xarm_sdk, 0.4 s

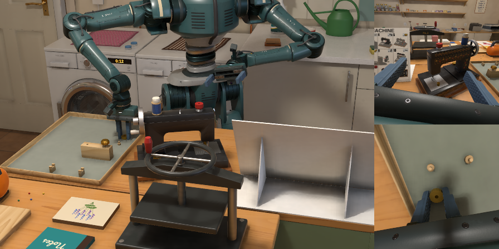R 288 -422 19, 0 0 -100, -57 -82 0, 24. L 413 -74 230, 76 -64 -6, -64 -74 -21, 110. Base. Camera 2088 -742 888, -87 27 -42, 31 95 -3
right.set_servo_cartesian([288.2, -421.9, 18.8, -179.9, -0.1, -34.4])
right.set_gripper_position(183)
left.set_servo_cartesian([413.4, -73.7, 229.6, -105.8, -77.3, -114.7])
left.set_gripper_position(847)
base.move(0.0, 0.0, 0.0)

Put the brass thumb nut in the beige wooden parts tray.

right.set_servo_cartesian([287.2, -421.7, 18.8, -179.8, 0.0, -34.4])
right.set_gripper_position(291)
left.set_servo_cartesian([413.6, -73.9, 229.4, -106.2, -77.4, -114.3])
